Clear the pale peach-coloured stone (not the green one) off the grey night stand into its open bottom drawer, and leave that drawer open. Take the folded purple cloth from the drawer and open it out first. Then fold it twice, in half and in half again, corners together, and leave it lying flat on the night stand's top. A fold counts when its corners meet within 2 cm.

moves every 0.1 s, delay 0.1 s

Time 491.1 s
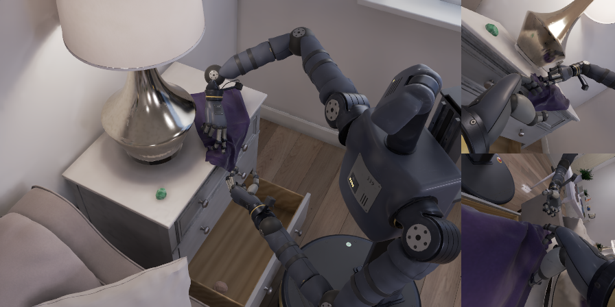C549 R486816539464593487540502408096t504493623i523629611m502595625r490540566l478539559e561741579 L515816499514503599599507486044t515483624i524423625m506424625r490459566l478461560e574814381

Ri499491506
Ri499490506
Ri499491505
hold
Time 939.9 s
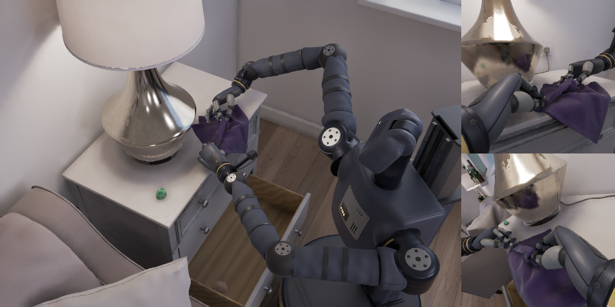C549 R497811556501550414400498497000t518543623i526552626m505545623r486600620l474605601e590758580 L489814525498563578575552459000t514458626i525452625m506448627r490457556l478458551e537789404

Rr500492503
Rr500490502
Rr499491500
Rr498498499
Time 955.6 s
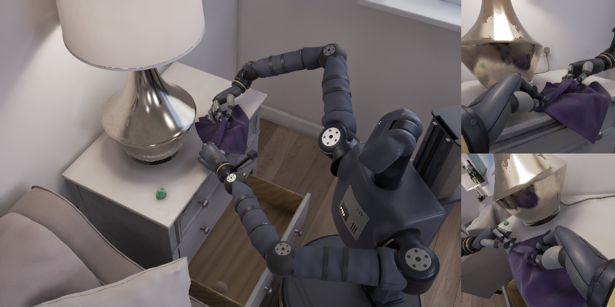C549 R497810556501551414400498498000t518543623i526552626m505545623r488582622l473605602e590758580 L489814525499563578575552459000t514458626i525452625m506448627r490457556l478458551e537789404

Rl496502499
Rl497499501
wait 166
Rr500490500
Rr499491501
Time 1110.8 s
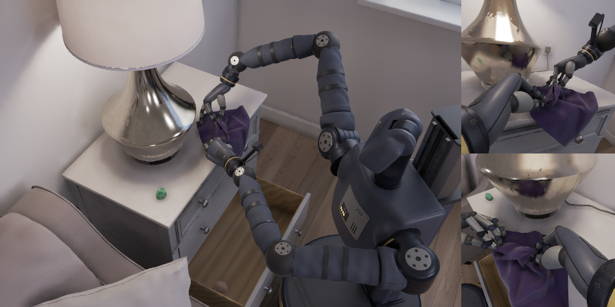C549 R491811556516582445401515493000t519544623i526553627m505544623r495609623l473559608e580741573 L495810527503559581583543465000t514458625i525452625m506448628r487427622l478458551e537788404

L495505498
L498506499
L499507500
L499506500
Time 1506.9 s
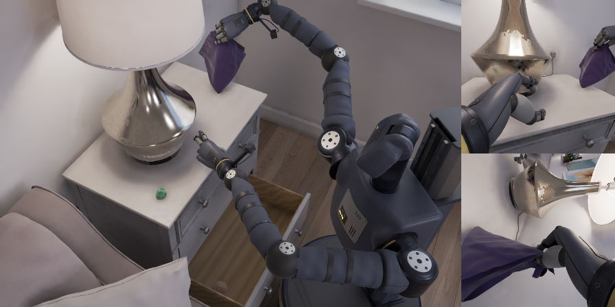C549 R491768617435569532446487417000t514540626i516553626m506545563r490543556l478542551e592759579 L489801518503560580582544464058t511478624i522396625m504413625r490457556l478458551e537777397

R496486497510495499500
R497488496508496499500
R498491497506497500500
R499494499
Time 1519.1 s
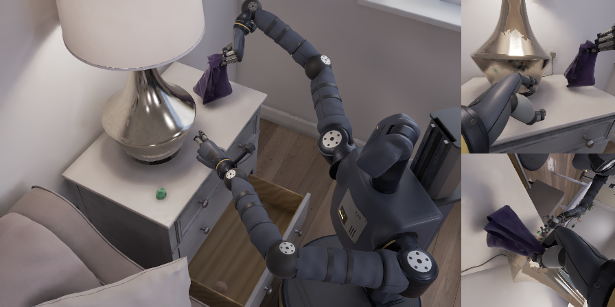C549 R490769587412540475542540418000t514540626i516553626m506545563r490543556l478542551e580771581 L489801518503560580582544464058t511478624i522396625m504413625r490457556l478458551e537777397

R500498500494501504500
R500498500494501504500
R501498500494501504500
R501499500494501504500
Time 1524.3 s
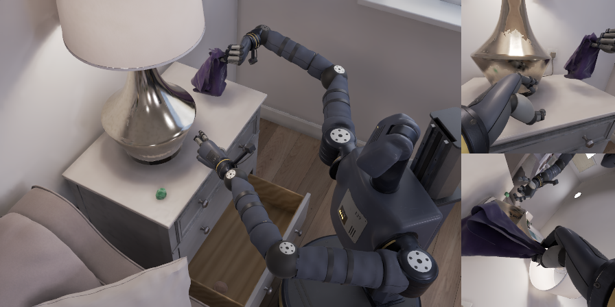C549 R490763587403489478522497403000t514540626i516553626m506545563r490543556l478542551e596783583 L489801518503560580582544464058t511478624i522396625m504413625r490457556l478458551e537777397

R506495493501496499500 L504491494504499495500
R509493490501494499500 L507487491505499493500
R511491486501492499500 L510484489506499491500
R513489483502491499500 L513481489508498489500
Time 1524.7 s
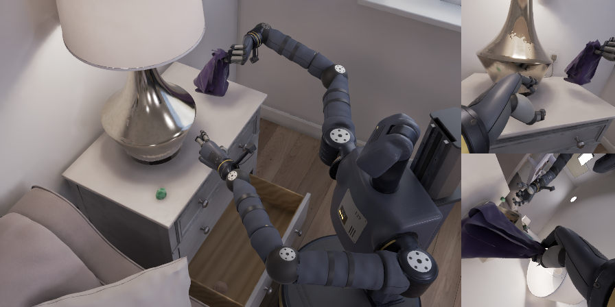C549 R494761583405491471529497404000t514540626i516553626m506545563r490543556l478542551e596783582 L491796515507554584586539468058t511478624i522396625m504413625r490457556l478458551e536777393

R514488482502490499500 L516480491509498488500
R513487481501490499500 L517480492509498488500
R512486481501490499500 L517480495509498488500
R512486480502490499500 L518481497509499488500e501504491
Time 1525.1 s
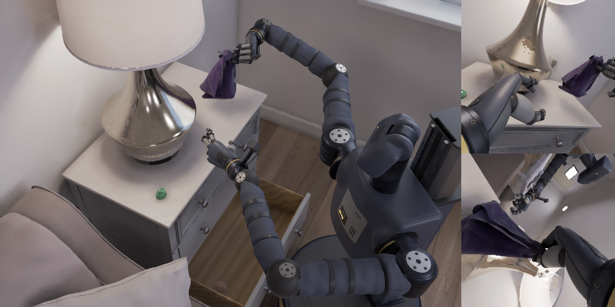C549 R500756574410493457543499410000t514540626i516553626m506545563r490543556l478542551e596781582 L499787512512541590593526475058t511478624i522396625m504413625r490457556l478458551e536780386

R511486479502489499500 L519481500508499490500e501496494
R510485479501488499500 L520480503507499492500e500494500
R509484479501488499500e486499501 L522481505506499493500e500491502
R509483478502487498500 L525482506505500495500e501486502
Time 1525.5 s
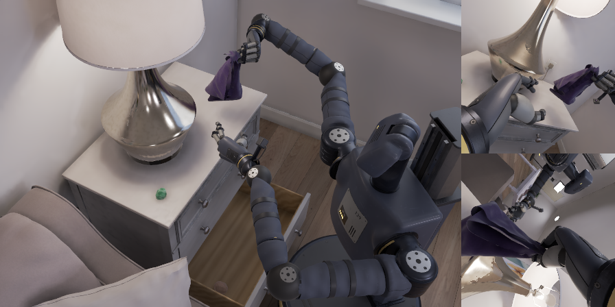C549 R505749565418496442558500418000t514540626i516553626m506545563r490543556l478542551e594780583 L507778512516528595597515480058t511478624i522396625m504413625r490457556l478458551e537780383

R509482478501487498500 L527483508505500496500e501486504
R508483479501487499500 L528483508505500497500e501488505
R507484481501489499500 L527485507504500497500e501489506
R505487484501491499500 L522488506503500497500
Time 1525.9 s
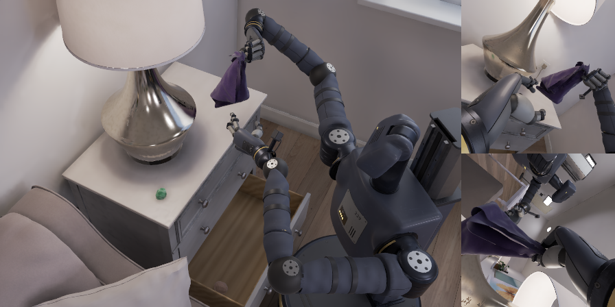C549 R509742555431499428572501431000t514540626i516553626m506545563r490543556l478542551e585780583 L519770515517520597598511481058t511478624i522396625m504413625r490457556l478458551e537775385

R504491489500494500500 L515492505
R502495493500496500500 L509495503501500499500
R501497497 L505498501
hold
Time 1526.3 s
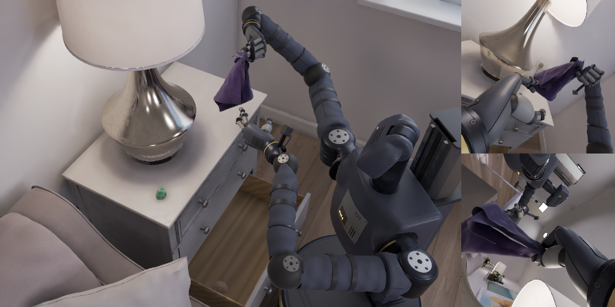C549 R511739550437500422578500437000t514540626i516553626m506545563r490543556l478542551e580780583 L525767517517517597598508482058t511478624i522396625m504413625r490457556l478458551e537774387

hold
hold
hold
hold
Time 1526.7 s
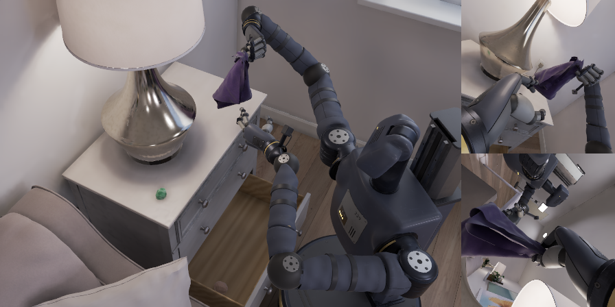C549 R511738550437500422578500437000t514540626i516553626m506545563r490543556l478542551e580780582 L525767517517517597598508481058t511478624i522396625m504413625r490457556l478458551e537774388

hold
hold
hold
Lt500503501i499499500m500503500
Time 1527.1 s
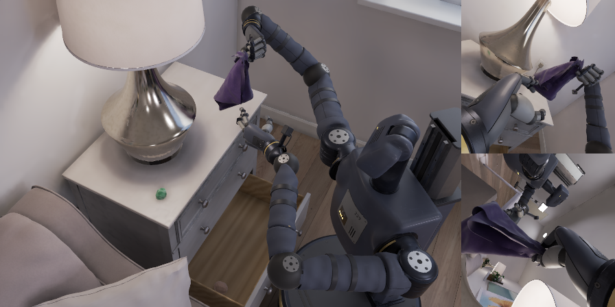C549 R511738550437500422578500437000t514540626i516553626m506545563r490543556l478542551e580780583 L525767517517517597598508481058t511478624i522396625m504413625r490457556l478458551e537774388

Lt501512502i497499499m500520492r499501501
Lt503522501i495499499m501535476r500503503l500501501
Lt505524500i495499499m502535459r500502507l501501504
Lt503521498m501522460r500502507l500501505
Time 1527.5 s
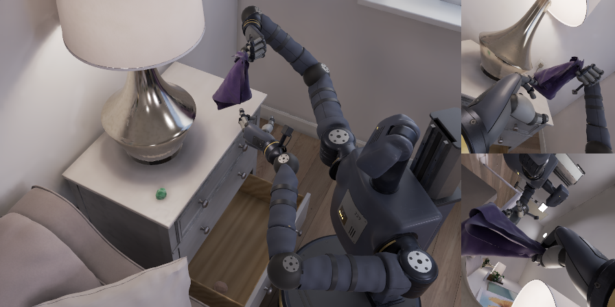C549 R511738550437500422578500437000t514540626i516553626m506545563r490543556l478542551e580780583 L525767517517517597598508481060t513494626i518395624m505443608r490459558l478459552e537774387

Lt502514497i498500500m501508476r500501504l500501503
Lr500500502l501502504
Lt500503499m500500497r500500502
Lr500500502
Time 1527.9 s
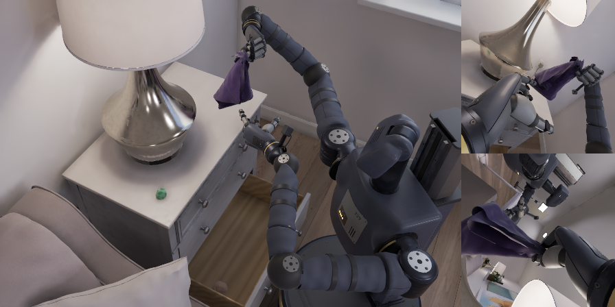C549 R511738550437500422578500437000t514540626i516553626m506545563r490543556l478542551e580780582 L525767517517517597598508481071t515512623i515395624m506457576r490460564l479461557e537774387

Lr500500502l500500501
Ll500499501
hold
hold
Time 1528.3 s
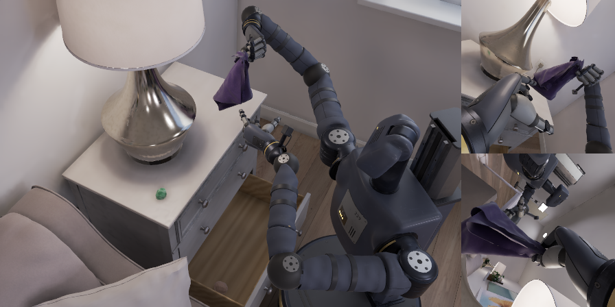C549 R511738550437500422578500437000t514540626i516553626m506545563r490543556l478542551e580780582 L525767517517517597598508481072t515512623i515395624m506456574r490460566l479461559e537774387

hold
hold
hold
hold
hold
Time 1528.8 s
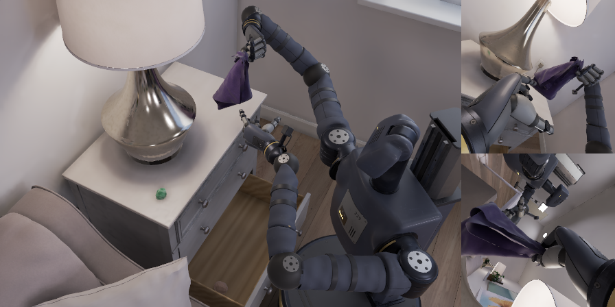C549 R511738550437500422578500437000t514540626i516553626m506545563r490543556l478542551e580780583 L525767517517517597598508481072t515512623i515395624m506456574r490460566l479461559e537774387

hold
hold
hold
hold
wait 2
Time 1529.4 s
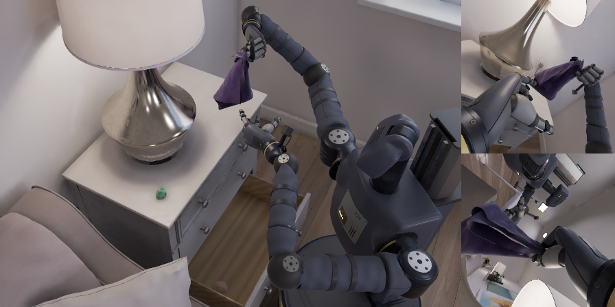C549 R511738550437500422578500437000t514540626i516553626m506545563r490543556l478542551e580780583 L525767517517517597598508481072t515512623i515395624m506456574r490460566l479461559e537774387

hold
hold
hold
hold
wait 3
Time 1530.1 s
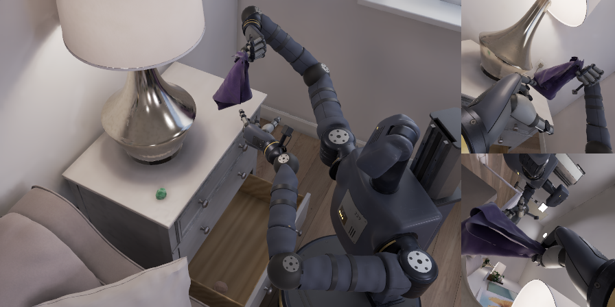C549 R511738550437500422578500437000t514540626i516553626m506545563r490543556l478542551e580780583 L525767517517517597598508481072t515512623i515395624m506456574r490460566l479461559e537774387

hold
hold
hold
hold
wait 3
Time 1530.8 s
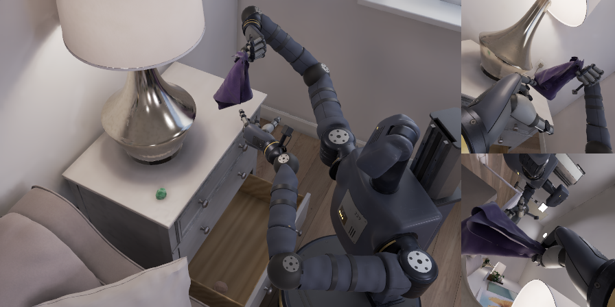C549 R511738550437500422578500437000t514540626i516553626m506545563r490543556l478542551e580780583 L525767517517517597598508481072t515512623i515395624m506456574r490460566l479461559e537774387

hold
hold
hold
hold
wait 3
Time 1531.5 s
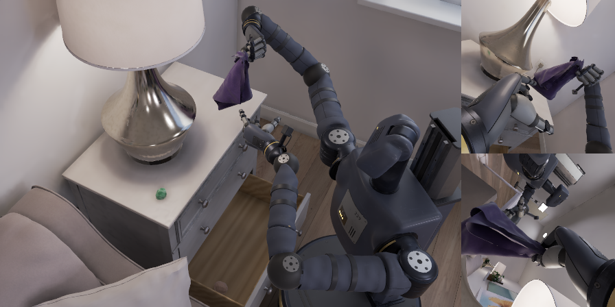C549 R511738550437500422578500437000t514540626i516553626m506545563r490543556l478542551e580780583 L525767517517517597598508481072t515512623i515395624m506456574r490460566l479461559e537774387

hold
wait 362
R501500498500501500500 Lt500490502i500510502
R503500497500503500500 L499499499
R506500495500507500500 L498498497500499500500t500492501i500508501e501494498
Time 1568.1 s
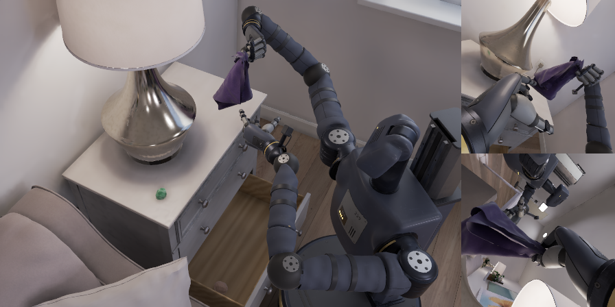C549 R511739550437500423577500437000t514540626i516553626m506545563r490543556l478542551e580780583 L525767517517517597598508481068t515510623i515397625m506456574r490460566l479461559e537774387

R508500493500510500500 L497498496500498500500t500496500i500504500e501493496
R510499491500513500500 L497498495500497501500t500497500i500504500e502490497
R511499489500515500500 L496498494500496501500t500496500e502490496
R512500488500516500500 L495497494500497500500t500493501i500507501m500500499r500500499
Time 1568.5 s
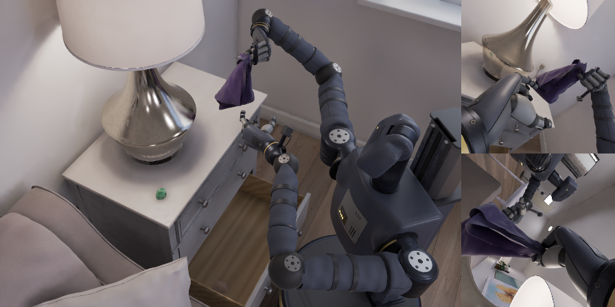C549 R513739547426500433567500426000t514540626i516553626m506545563r490543556l478542551e592780583 L524766516514517597598509484054t515501625i515407626m506456574r490460566l479461559e538771386

R512500488500516500500 L495496494500497500500t500498500i499500500m501500500r499500500
R512500488500515500500 L495497494500497500500t500494500i500506500m500500499r500500499
R512500489500515500500 L495497494500497500500t500502499i500497499m500500501r500500501
R512500489500516500500 L495497494500496500500t500496500i500504500m500500499r500500499
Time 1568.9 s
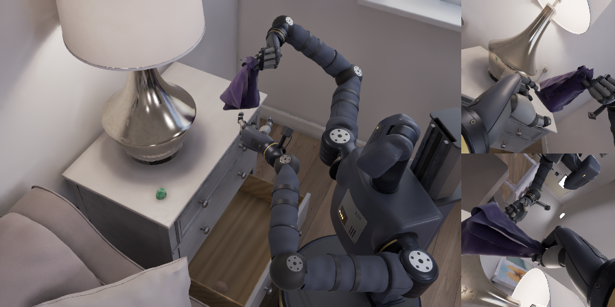C549 R518739543412501452548500412000t514540626i516553626m506545563r490543556l478542551e610780580 L521765513510517598599509489047t515496625i515411626m506456574r490460566l479461559e538769385

R512500488500516500500 L496498494500496500500t500504500i500496500m500500501r500500501
R511500487500516500500e533502485 L496498494500497500500i500497500
R511500488500516500500e528507486 L495497494500497500500
R511500488500516501500e524507486 L494497494500497500500
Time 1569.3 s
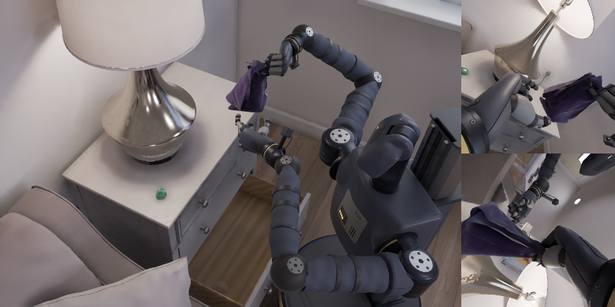C549 R522739538403501476524500403000t514540625i516553626m506545563r490543556l478542551e626780573 L519764511504517598599509494049t515497625i515410626m506456574r490460566l479461559e538769383

R510500488500515501500e524506486 L495498494500497500500
R509500490500513500500e519502487 L496498495500497500500
R507500492500511500500e515503490 L496499496500498500500
R505499494499507500500e509503494 L497499497500498500500
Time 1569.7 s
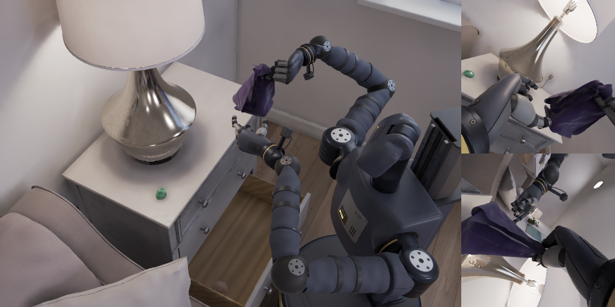C549 R526739534400500499501500400000t514540625i516553626m506545563r490543556l478542551e636782567 L517763508500517599600509499051t515498625i515409626m506456575r490460566l479461559e539768382

R503499497499504500500e504504498 L499499498
R502500499500502500500
hold
L500500500
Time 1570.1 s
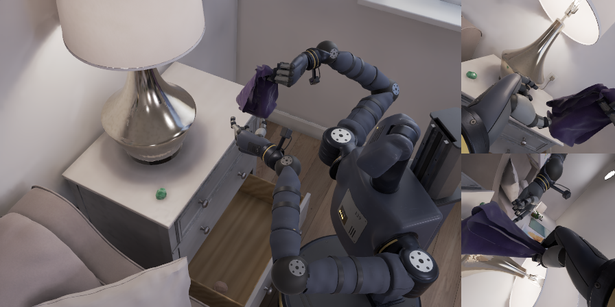C549 R528739533400500507493499400000t514540625i516553626m506545563r490543556l478542551e638783565 L516763507498517599600509500051t515498625i515409626m506456575r490460566l479461559e539768381

hold
hold
hold
L502497508t500498500i500503500
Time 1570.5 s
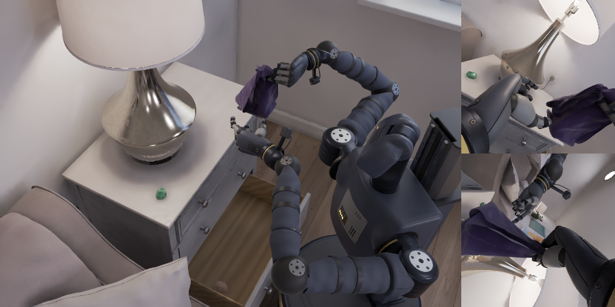C549 R528739533400500506494500400000t514540625i516553626m506545563r490543556l478542551e638783565 L516763507498517599600509500051t515498625i515409626m506456575r490460566l479461559e539768382

L504494515t500497500e500493515
L503495518i500503500e500493517
L502498517t500497500i500503500e501491517
L501500515501500500500t500497500i500503500e502490515
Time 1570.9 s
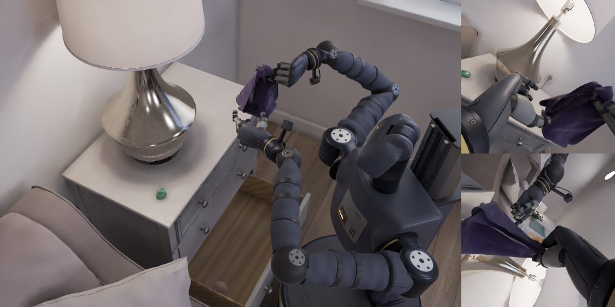C549 R528739533400500506494500400000t514540625i516553626m506545563r490543556l478542551e638783565 L517761514498517598600509500047t515496625i515412626m506456575r490460566l479461559e539766387

L500501514e502491514
L500502514t500501500i500499500e501496514
L500502513t500494500i500507500m500500499r500500499l500500499
L500502511t500499500i500501500l500501500
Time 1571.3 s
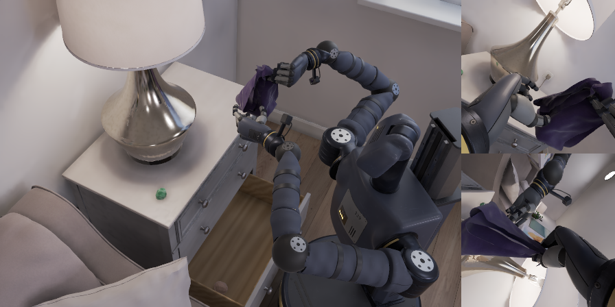C549 R528739533400500506494500400000t514540625i516553626m506545563r490543556l478542551e638783565 L517762520498516599600509500044t515494625i515414626m506456575r490460566l479461559e539762393

L500501509t500494500i500506500
L501501505t500501500i500497500l500500501
hold
hold
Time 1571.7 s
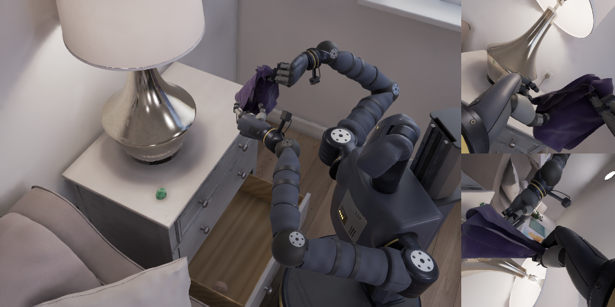C549 R528739533400500506494500400000t514540625i516553626m506545563r490543556l478542551e638783565 L517762523498517599600509500039t515490625i515417626m506456574r490460566l478461560e539763397

L500500500
hold
hold
hold
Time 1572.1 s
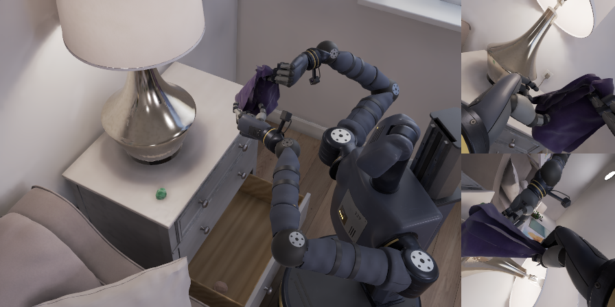C549 R528739533400500506494500400000t514540625i516553626m506545563r490543556l478542551e638783565 L517762523498516599600509500041t515492625i515415626m506456574r490460566l478461560e539763397

hold
hold
hold
hold
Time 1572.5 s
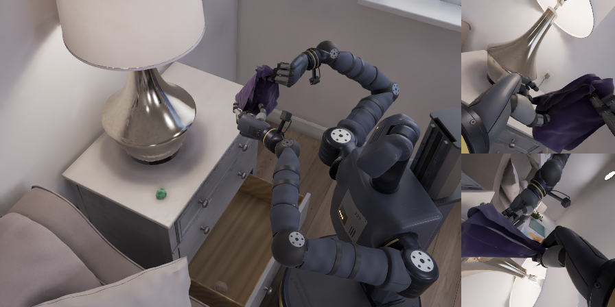C549 R528739533400500506494500400000t514540625i516553626m506545563r490543556l478542551e638783565 L517762523498516599600509500041t515492625i515415626m506456574r490460566l478461560e539763397

hold
hold
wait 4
L500500502
L500500504
